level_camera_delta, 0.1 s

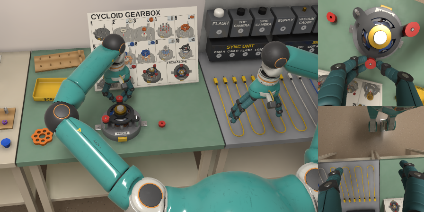R 332 875 815, 0 100 0, -99 0 -13, 126, tips 0 -75 146, 12 74 147, -12 74 147. L -107 992 993, 3 100 1, -93 3 -36, 20, tips 0 19 145, 12 -17 146, -12 -18 147. Base. Camera 1081, 3 72 69, 100 -4 0

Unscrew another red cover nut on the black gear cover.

R500500500 L499499501500556500502t500500500i500499500m500498500 B500500500
